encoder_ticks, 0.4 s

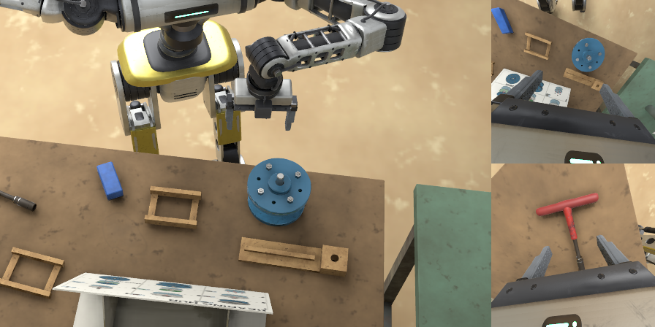R joints 60 118 -96 116 -92 55 -52, 179 -526 891, 0 -1 -100, -76 65 -1, 86. L joints 106 29 -82 105 108 -101 -116, 381 74 1143, 0 -1 -100, 26 97 -1, 110. Torso joints 455. Base. Camera 1249 -288 2466, -50 20 -84, 28 96 6
2733,3387,954,3364,1001,2669,1458,86,3258,2375,1121,3241,3281,895,729,110,455,0,0,2048

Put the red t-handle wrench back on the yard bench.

2750,3446,1055,3398,1059,2780,1429,110,3259,2374,1121,3240,3281,894,729,110,454,0,0,2048
